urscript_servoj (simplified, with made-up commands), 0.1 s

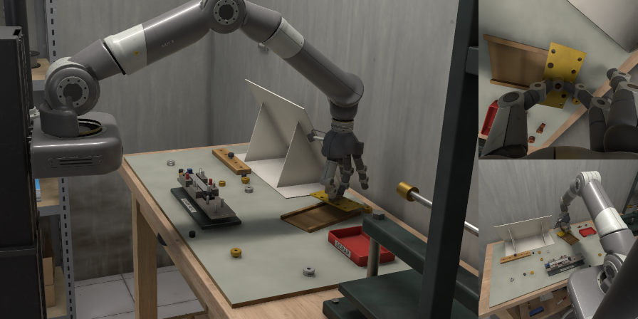R joints -1 58 0 70 -16 61 -52, 746 13 73, 0 0 -100, 81 59 0, 18, tips 0 -22 175, 30 97 175, 0 19 177, -30 102 173. Torso joints 881. Base. Camera 55 -1498 707, 25 91 -32, 97 -25 3
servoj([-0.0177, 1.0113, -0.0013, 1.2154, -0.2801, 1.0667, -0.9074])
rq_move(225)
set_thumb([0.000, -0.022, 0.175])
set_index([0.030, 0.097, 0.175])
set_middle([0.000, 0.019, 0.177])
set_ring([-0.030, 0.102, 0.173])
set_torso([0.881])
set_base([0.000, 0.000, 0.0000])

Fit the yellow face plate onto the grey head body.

servoj([-0.0177, 1.0094, -0.0014, 1.2158, -0.2805, 1.0689, -0.9080])
rq_move(250)
set_thumb([0.000, -0.002, 0.166])
set_index([0.030, 0.095, 0.176])
set_middle([0.000, -0.012, 0.161])
set_ring([-0.030, 0.099, 0.174])
set_base([0.000, 0.000, 0.0001])
